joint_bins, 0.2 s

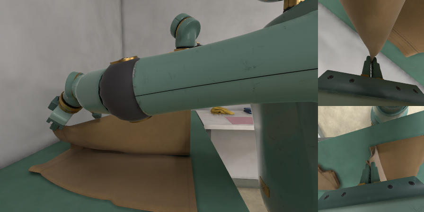R joints 128 41 -87 132 -108 124 -136, 362 -164 219, 1 -14 -99, -8 99 -14, 4. L joints 94 -4 -77 45 60 -54 90, 786 -57 123, 73 -29 -62, -8 86 -50, 4. Torso joints 204. Base. Camera 326 441 259, 20 -97 -12, -98 -20 -1

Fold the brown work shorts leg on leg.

129 131 127 129 127 128 125 0 128 124 128 121 128 130 125 0 128 127 133 128
